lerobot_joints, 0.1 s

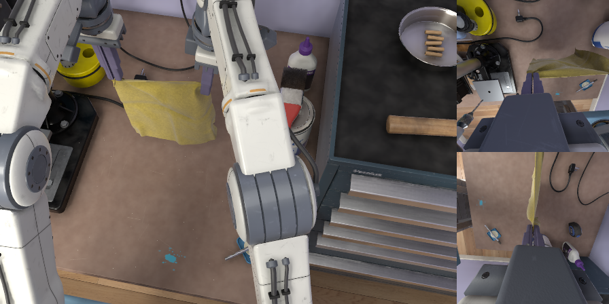R joints -22 34 54 8 89 -68, 744 36 256, -1 14 -99, 100 0 -1, 2. L joints 3 25 68 0 87 -3, 743 209 256, 0 0 -100, 0 -100 0, 2. Torso joints 556. Camera 294 -100 924, 44 10 -89, 19 -98 -1
{"right_j1.pos": -21.9, "right_j2.pos": 33.6, "right_j3.pos": 54.3, "right_j4.pos": 7.7, "right_j5.pos": 89.4, "right_j6.pos": -67.9, "right_grip.pos": 3, "left_j1.pos": 3.0, "left_j2.pos": 24.9, "left_j3.pos": 68.2, "left_j4.pos": 0.1, "left_j5.pos": 87.0, "left_j6.pos": -2.9, "left_grip.pos": 3, "t1.pos": 556.5}

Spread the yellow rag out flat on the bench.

{"right_j1.pos": -21.2, "right_j2.pos": 37.0, "right_j3.pos": 48.9, "right_j4.pos": 7.7, "right_j5.pos": 91.3, "right_j6.pos": -68.4, "right_grip.pos": 4, "left_j1.pos": 2.8, "left_j2.pos": 27.7, "left_j3.pos": 64.4, "left_j4.pos": 0.0, "left_j5.pos": 88.0, "left_j6.pos": -2.7, "left_grip.pos": 5, "t1.pos": 556.5}
